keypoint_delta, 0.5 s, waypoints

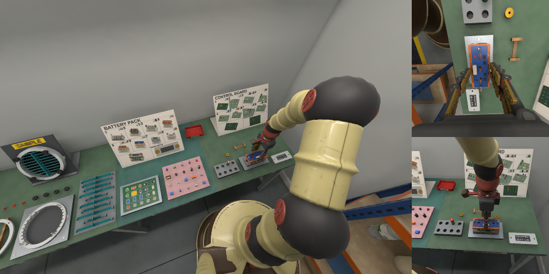R 323 828 434, 0 100 0, -32 0 95, 52. Base. Camera 941, 0 83 56, 100 0 0

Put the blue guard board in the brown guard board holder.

R501509499500500500500499500 B500500500
